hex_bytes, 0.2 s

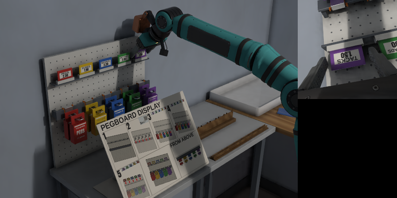R -34 470 1563, -49 71 51, -72 0 -70, 80. Camera 1672, 0 40 92, 100 0 0

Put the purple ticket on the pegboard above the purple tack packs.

8168236C18037E77FA459
